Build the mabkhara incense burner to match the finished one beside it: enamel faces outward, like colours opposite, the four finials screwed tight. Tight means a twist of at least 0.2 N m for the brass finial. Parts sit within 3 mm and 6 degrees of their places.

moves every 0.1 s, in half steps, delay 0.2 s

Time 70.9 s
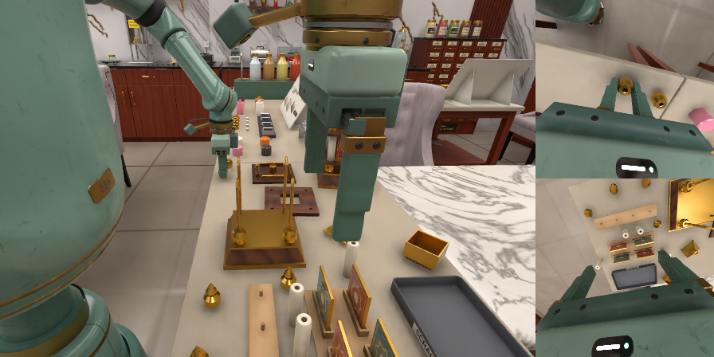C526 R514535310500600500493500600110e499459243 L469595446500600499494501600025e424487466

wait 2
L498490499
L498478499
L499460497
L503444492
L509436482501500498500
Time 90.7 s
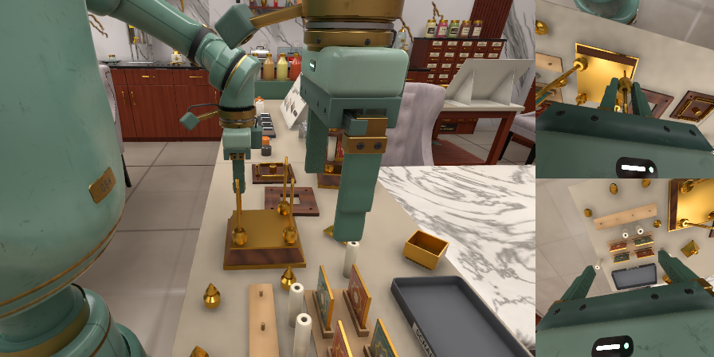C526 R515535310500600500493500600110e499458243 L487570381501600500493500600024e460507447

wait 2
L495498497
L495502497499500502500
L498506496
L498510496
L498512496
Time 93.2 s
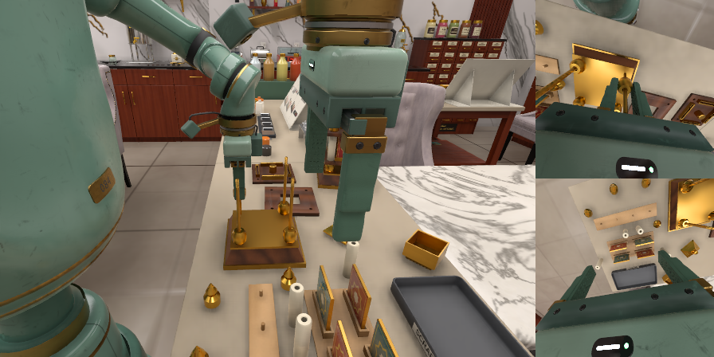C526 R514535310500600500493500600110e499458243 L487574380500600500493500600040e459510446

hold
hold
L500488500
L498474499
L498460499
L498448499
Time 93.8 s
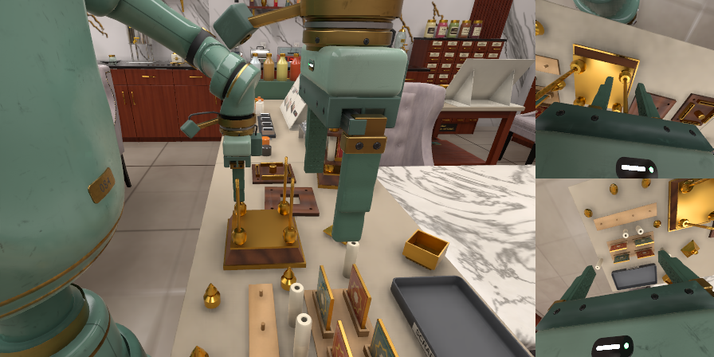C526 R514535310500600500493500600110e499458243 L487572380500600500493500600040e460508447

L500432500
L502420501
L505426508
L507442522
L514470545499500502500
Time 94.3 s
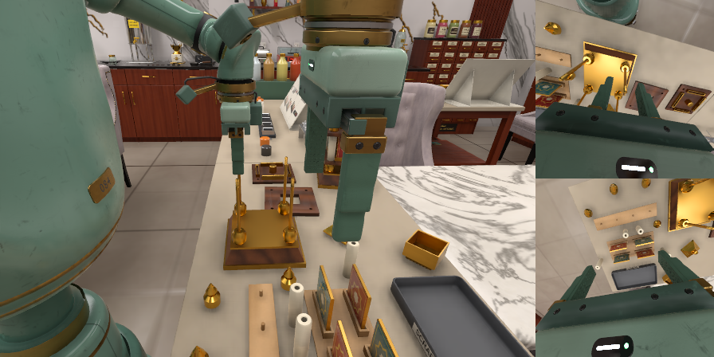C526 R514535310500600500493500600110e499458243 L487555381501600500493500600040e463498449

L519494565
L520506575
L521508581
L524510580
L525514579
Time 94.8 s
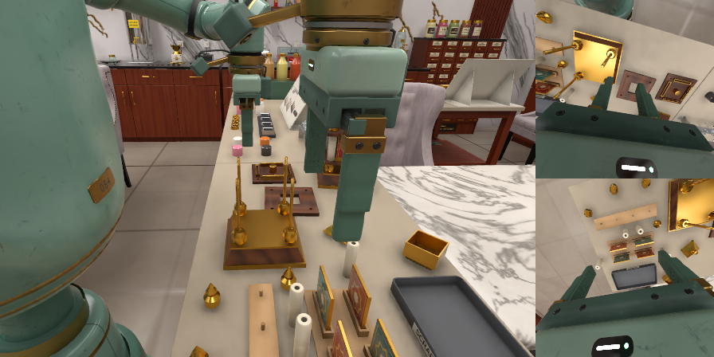C526 R514535310500600500493500600110e499458243 L492550396500600499493501600040e451492458

L522524576
L520534575
L518540571
L514544569
L514544569
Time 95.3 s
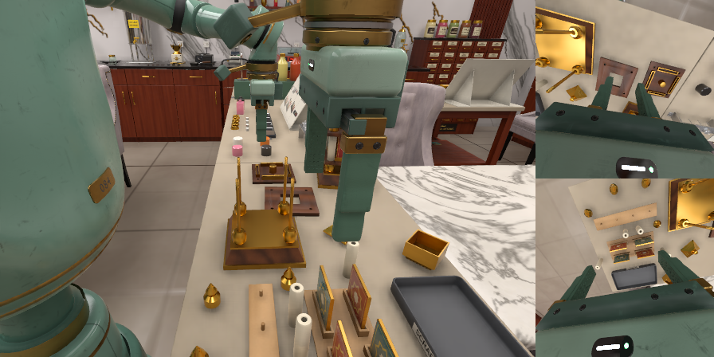C526 R514535310500600500493500600110e499458242 L498557418500600499493501600040e442490462

L516542570
L515544572
L516544570
L517546566
L517548561
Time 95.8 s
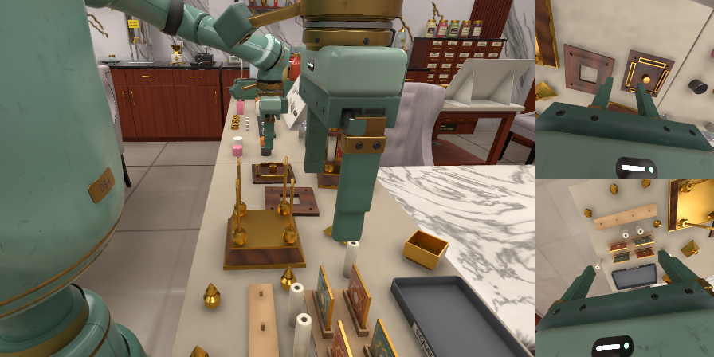C526 R514535310500600500493500600110e499458243 L503570438500600499493501600040e439492463

L514556548
L509562530
L501560513
L497554501
L496538495
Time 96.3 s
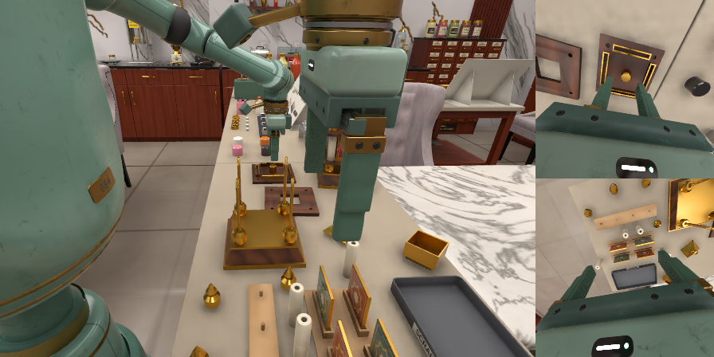C526 R514535310500600500493500600110e499458243 L506585451500600499493501600040e442499460

L497520498
hold
L498502499
hold
hold
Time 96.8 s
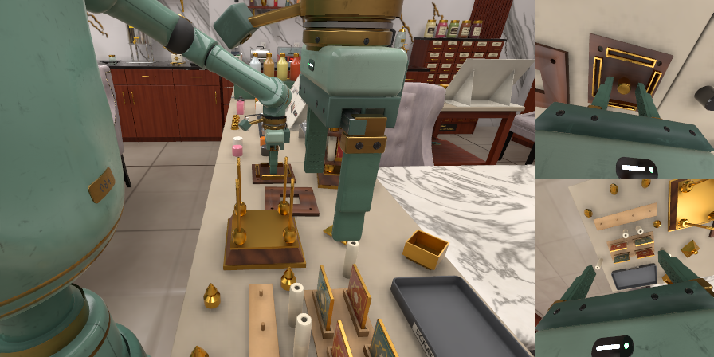C526 R514535310500600500493500600110e499458243 L506592451500600499493501600040e443502458

L498498499500500500490
L497498498500500500472
L497498498
hold
hold
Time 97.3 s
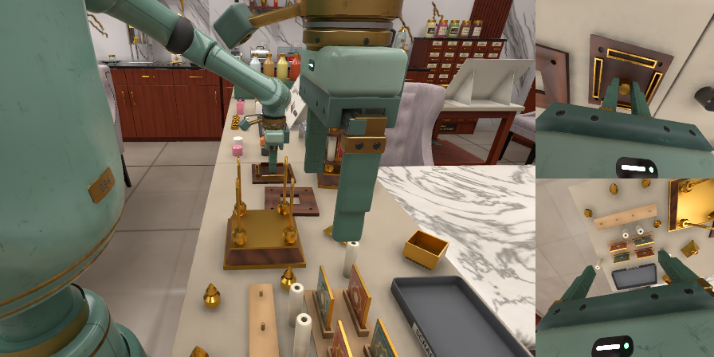C526 R514535310500600500493500600110e499458243 L505592450500600500493500600021e442502458

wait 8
L498498499
hold
hold
L498486499
L498472499
L498456499
L499440497
L500430488
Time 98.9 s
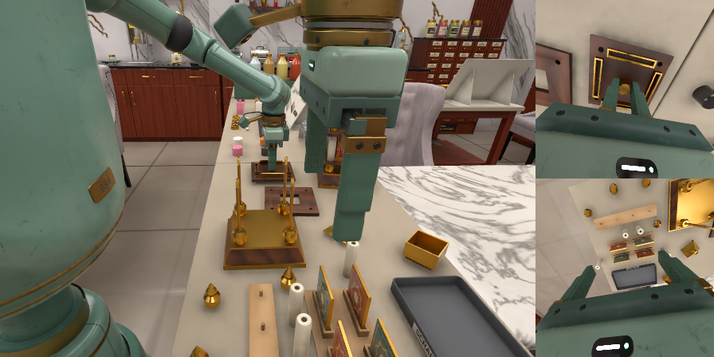C526 R514535310500600500493500600110e499458243 L505589450500600499493501600021e441499460

L499430476
L496436462
L495442453
L493442448
L495440446
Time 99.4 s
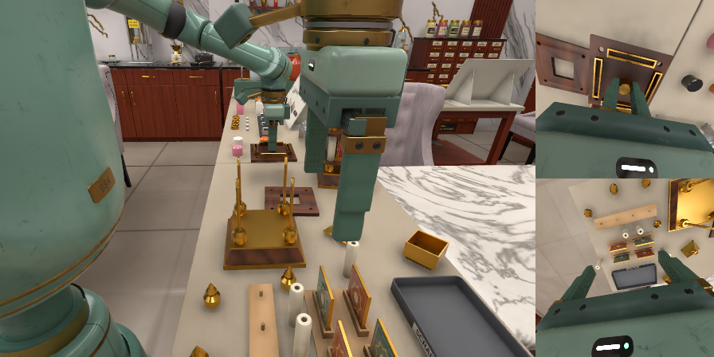C526 R514535310500600500493500600110e499458243 L504571444500600500493500600021e438492463

L493442445
L492444447
L493442445
L493442445
L492452442
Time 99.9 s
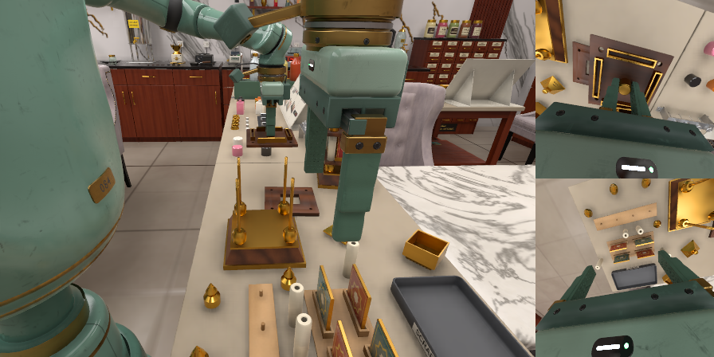C526 R514535310500600500493500600110e499458243 L502555429500600500493500600021e440488463

L493462441
L496474437
L499482432
L496488426
L495492420
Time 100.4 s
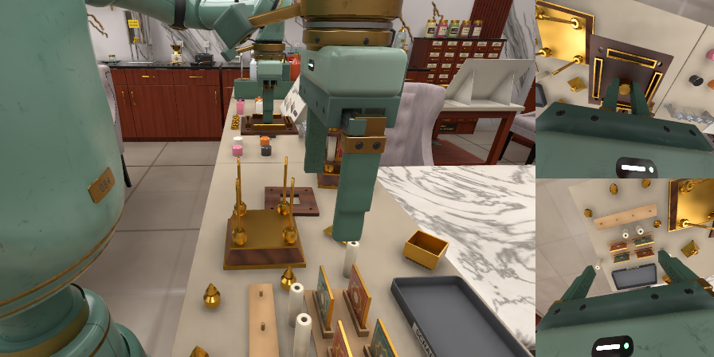C526 R514535310500600500493500600110e499458243 L501545413500600500493500600021e448489460

L492496421
L490498424
L493500424
L498502422
L498502422
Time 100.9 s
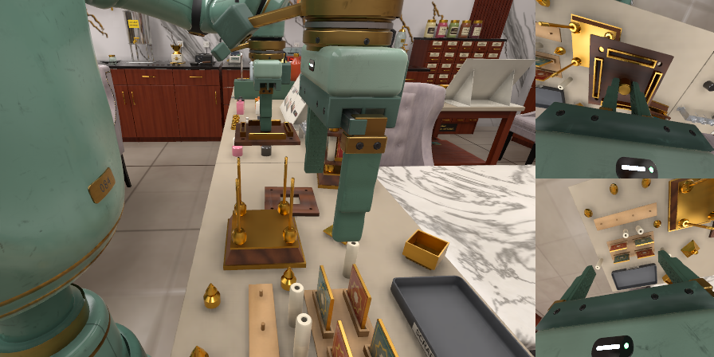C526 R514535310500600500493500600110e499458243 L499544391500600500493500600021e463492451

L499500425
L497502436
L495508453
L496514476
L498516492
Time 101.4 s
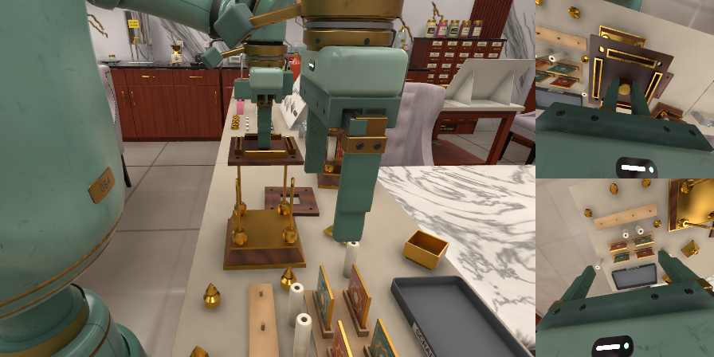C526 R514535310500600500493500600110e499458243 L499545372500600500493500600021e475494439

L497508498
hold
hold
L500498500
hold
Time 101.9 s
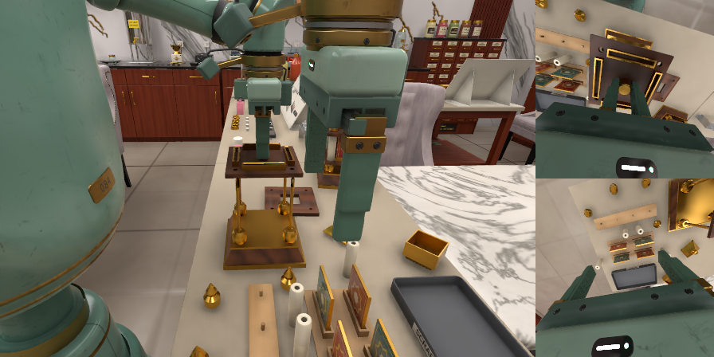C526 R514535310500600500493500600110e499458243 L499548370500600499493501600021e476496438

hold
hold
L502500501
L504504501
L503504499
L501504498
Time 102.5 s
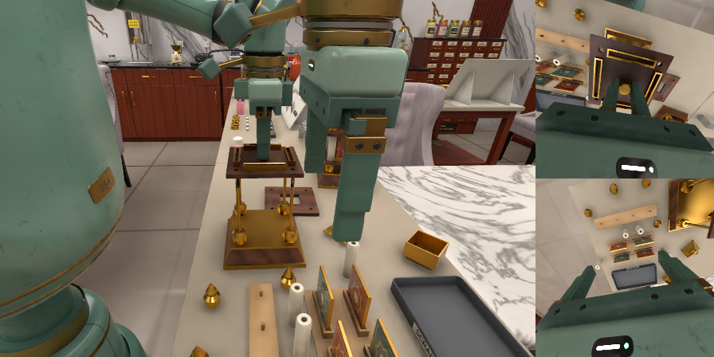C526 R514535310500600500493500600110e499458243 L499549370500600499493501600021e476496438

L500506500
L499508502
L499508502
L500510500
L499510497
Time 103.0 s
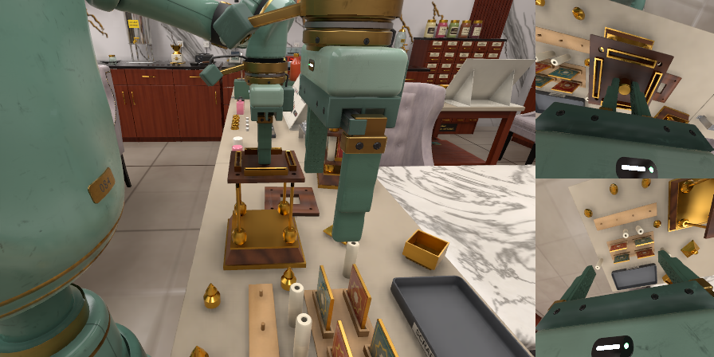C526 R514535310500600500493500600110e499458243 L499551370500600500493500600021e475497438

L499510497
L499510497
L500510500
L501510498
L501510498
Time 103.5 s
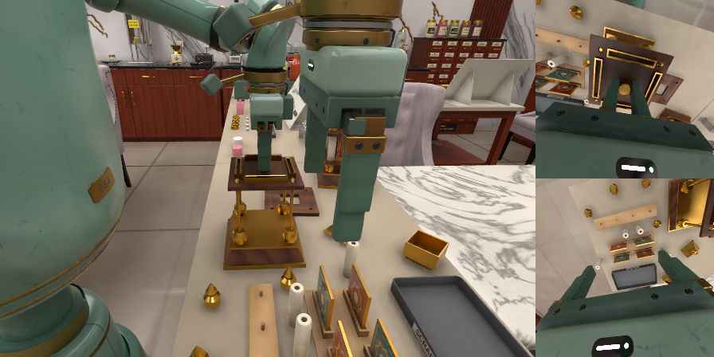C526 R514535310500600500493500600110e499458243 L499554370500600499493501600021e475500438

L500498500
hold
hold
hold
hold
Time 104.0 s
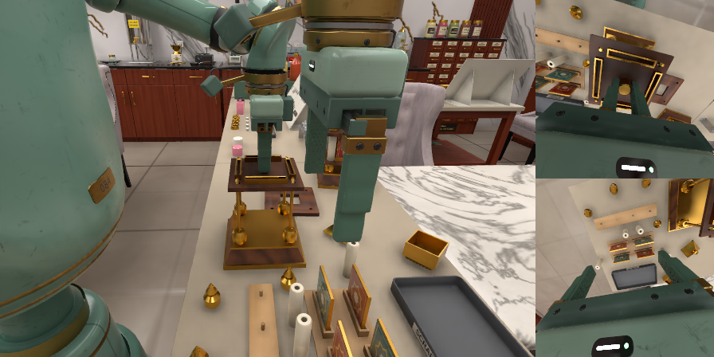C526 R514535310500600500493500600110e499458243 L499554370500600499493501600021e475499438

hold
L501500498
L499504497
L499508497
L498514499
L500498500
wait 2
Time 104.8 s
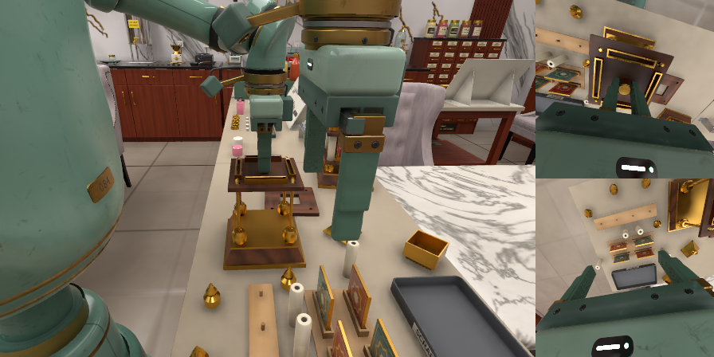C526 R514535310500600500493500600110e499459243 L499554370500600500493500600021e475499438

hold
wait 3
L498498499
L497496501
hold
L497500501
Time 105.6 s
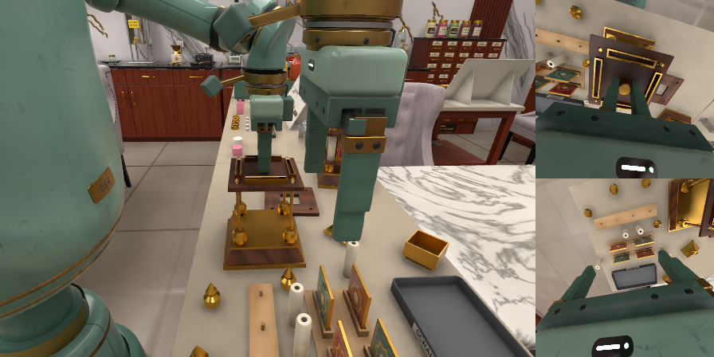C526 R514535310500600500493500600110e499458243 L499554370500600500493500600021e475499438

L499504502
L500508500
L500508500
L499508502
L499504502
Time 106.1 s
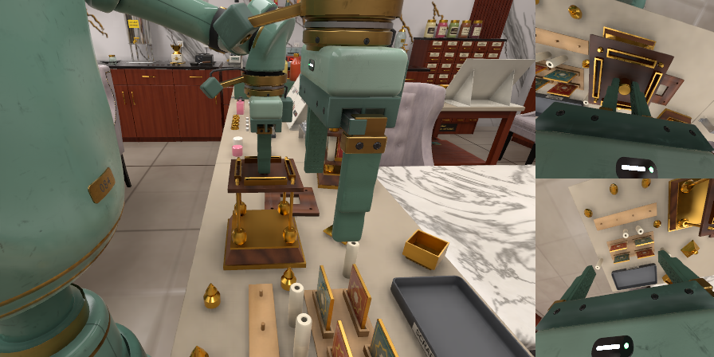C526 R514535310500600500493500600110e499458243 L499555370500600500493500600021e474500438

hold
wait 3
L498500499
L498504499
L498508499
L498508499
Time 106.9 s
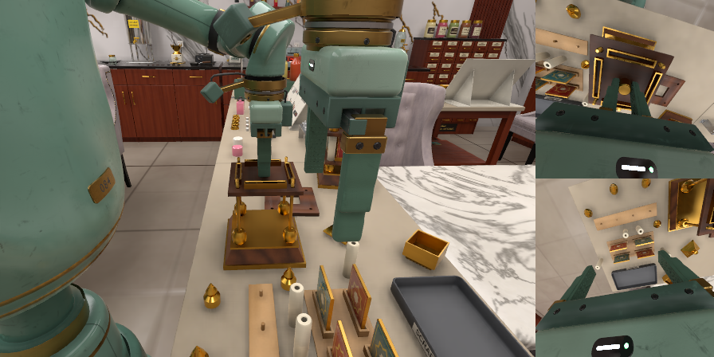C526 R514535310500600500493500600110e499458243 L499557370500600499493501600021e474501438

L498508499
L498508499
L498508499
L498508499
L498510499
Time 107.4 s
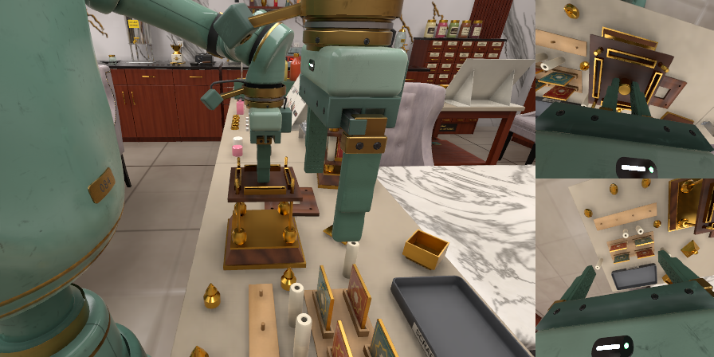C526 R514535310500600500493500600110e499458243 L499560370500600500493500600021e473503437

L498510499
L498508499
L498508499
L498508499
L498508499
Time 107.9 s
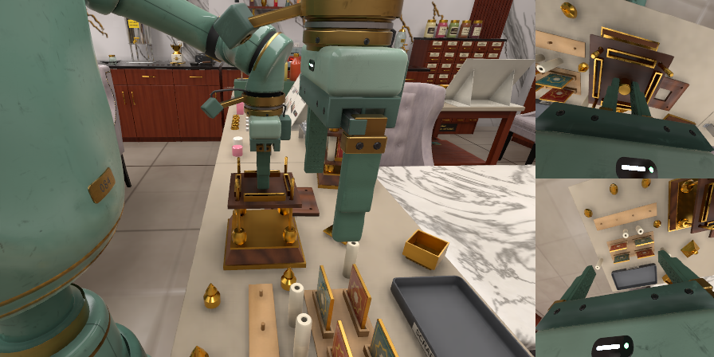C526 R514535310500600500493500600110e499458243 L499563370500600499493501600021e473505437

L497510501
L497510501
L497510501
L497510501
L497508501
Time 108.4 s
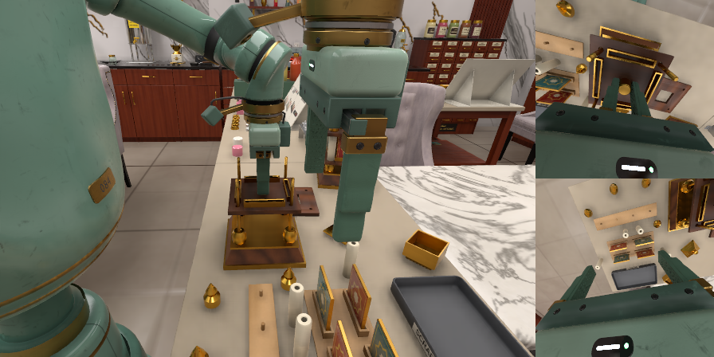C526 R514535310500600500493500600110e499458243 L499566370500600500493500600021e472506437

L497508501
L497510501
L497510501
L498510499
L498510499
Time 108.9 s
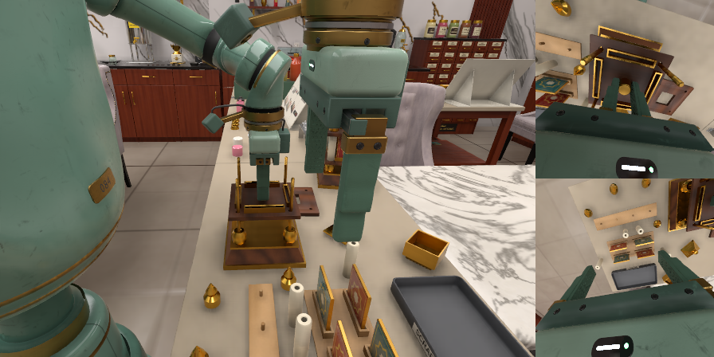C526 R514535310500600500493500600110e499458243 L499569370500600500493500600021e471508437

L497510501
L497508501
L497508501
L497510501
L497510501
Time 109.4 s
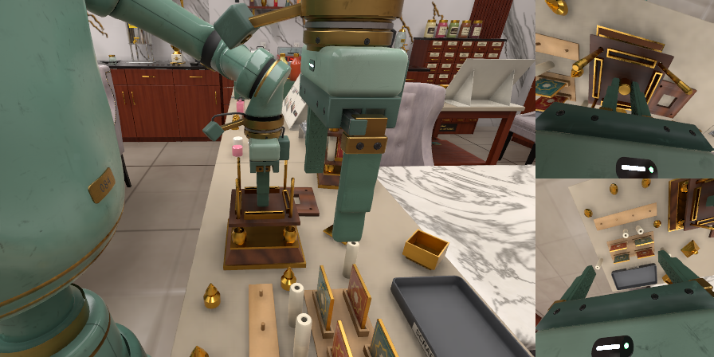C526 R514535310500600500493500600110e499458243 L499572370501600500493501600021e470510436

L497510501
L497508501
L497508501
L498506499
L498504499
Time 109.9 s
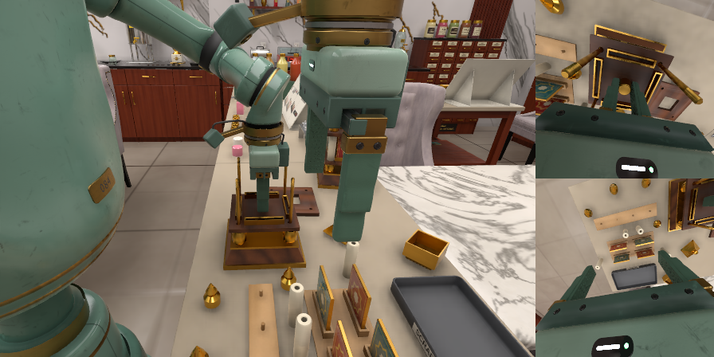C526 R514535310500600500493500600110e499458243 L499575370500600499494501600021e469511436

L497502501
L499502502
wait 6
L500498500
hold
hold
hold
L500500500500500500515
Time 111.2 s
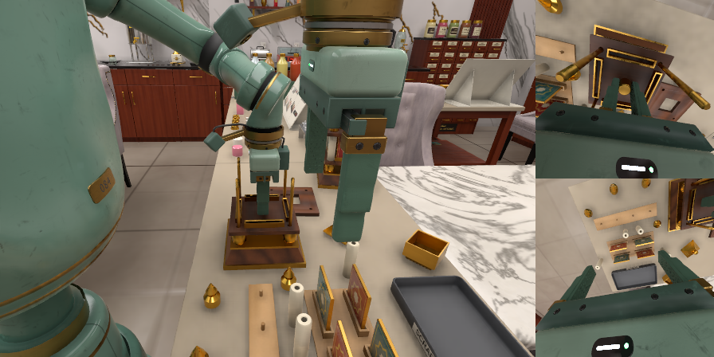C526 R514535310500600500493500600110e499458243 L499576370500600499493501600021e470512435

hold
hold
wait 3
L497490501
L497480501500500500505
L502462501
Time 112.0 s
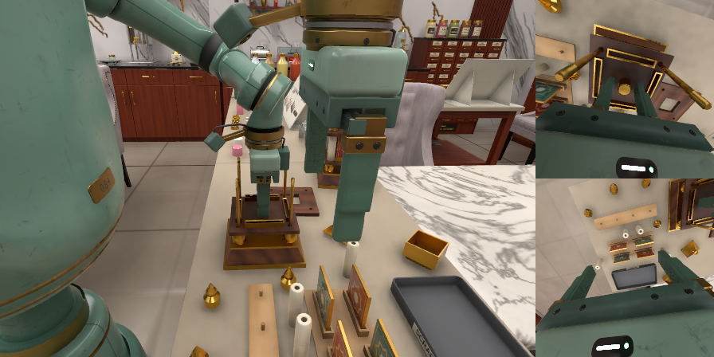C526 R514535310500600500493500600110e499458243 L499576370500600499493501600036e470511436

L504444501
L502428501
L497420501
L499418502
R499500502500500500495 L503424507502500501504
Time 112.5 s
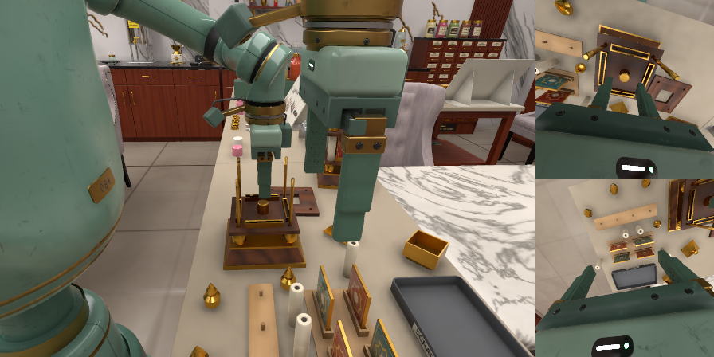C526 R514535310500600500493500600110e499458243 L499561370500600499493501600041e473502438

R498508503 L504448527502502501500
R496518507500500500480 L506472549
R496534517 L510490569
R495550526500500500481 L512500580500502500503e448500547
R496560528 L513504583
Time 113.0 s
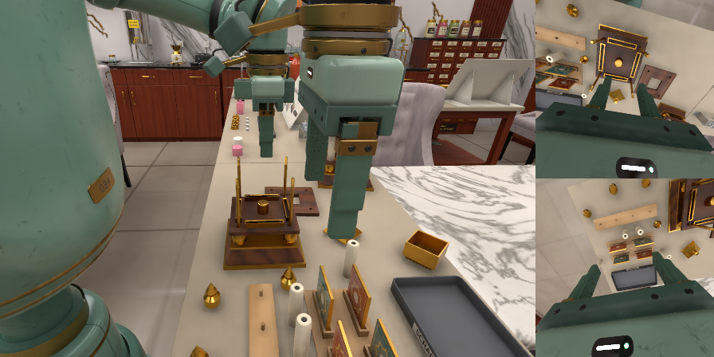C526 R514538311500600500493500600090e500461245 L501547378500600500494500600045e470492446

R496564531501500498480 L513504583502502501500
R494570532 L514502581502502501500
R492574531500500500485 L513500578500502500505
R493578529 L515498579500502500500
R494576524 L512498580500502500500
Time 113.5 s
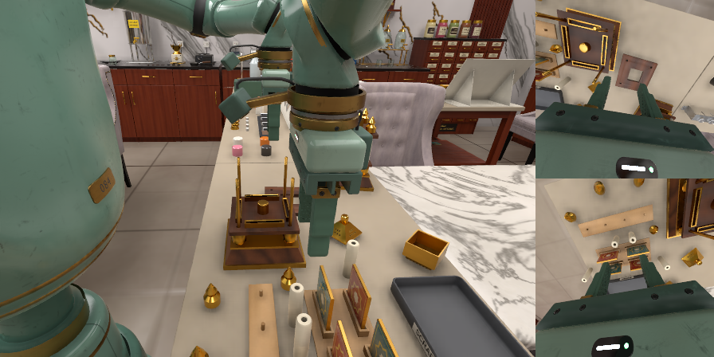C526 R513556320500600500493500600038e504474255 L505548401500600500496500600053e456491456

R495566511 L513502583501502498500
R496554502 L515504584501502498505
R498534499 L512504580502502501500
R498520499 L511502579502502501500
L509500570
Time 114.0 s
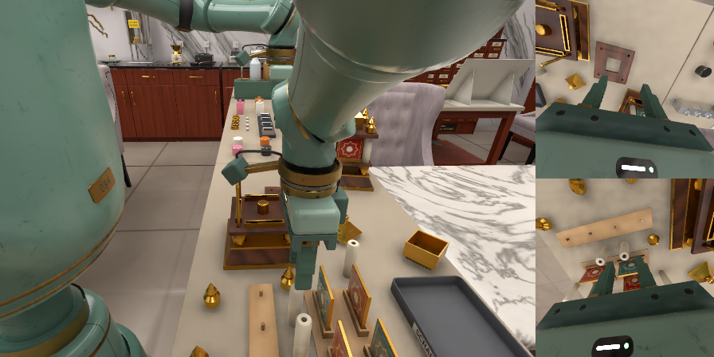C526 R512574324499600500493500600036e504485261 L509548424500600499499501600058e446488461

L506500557501502498500
L506500535
L504498519500500500505
hold
L499498502501500498496
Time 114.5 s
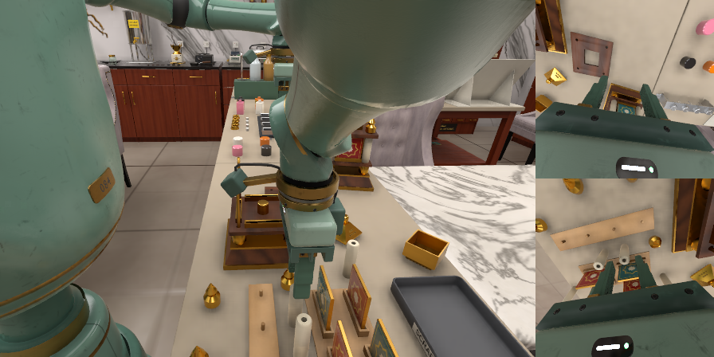C526 R511576324500600500493500600036e504485261 L511549439500600499500501600058e443487463

hold
hold
hold
R500500500 L501500498
hold
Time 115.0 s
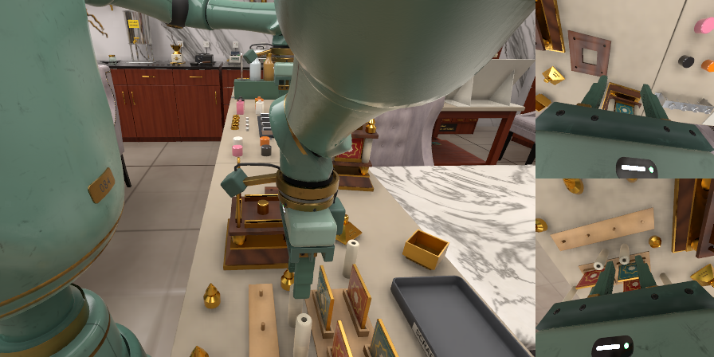C526 R512576324500600500493500600036e504485261 L511549439500600500500500600059e442487463

hold
hold
R498506499
R497514498
R497524498
R498532499
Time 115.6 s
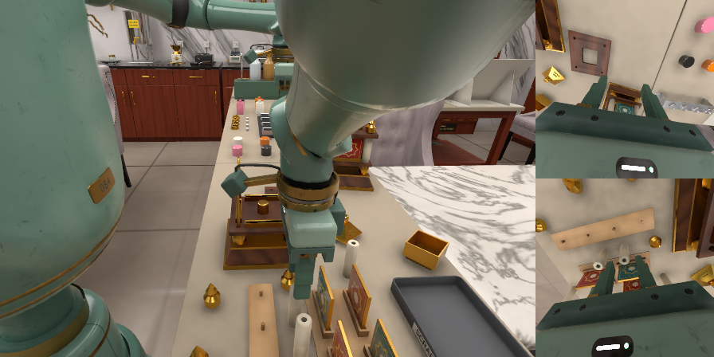C526 R511577324500600500493500600036e504486261 L511549439500600500500500600059e443487463

R500536500
R500534500
R500524500
R498514499
R498506499
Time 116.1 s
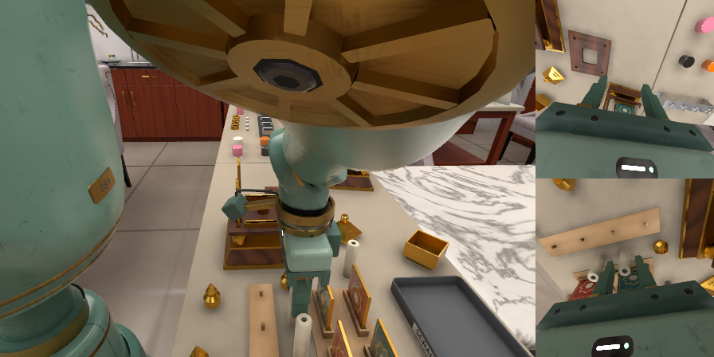C526 R511586324500600500493500600036e503492263 L511549439500600500500500600059e443487463

hold
hold
R500500500501500498477
hold
hold
